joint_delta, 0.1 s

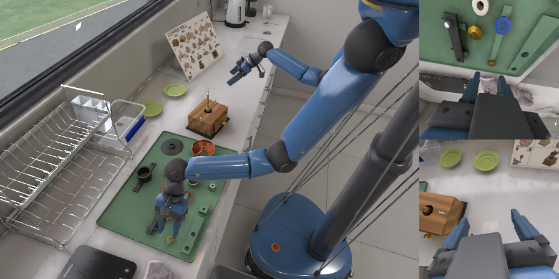R joints 6 8 95 19 -67 -29, 621 -206 1003, 61 24 -75, 36 -93 0, 94. L joints 39 14 78 -24 -80 -115, 404 593 919, -10 44 -89, -98 -21 0, 40. Torso joints 822. Base. Camera 91 845 1737, 37 -59 -71, -84 -54 1

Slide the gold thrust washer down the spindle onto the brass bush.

R500500501500500500500 L507504470499528506500 B500500500
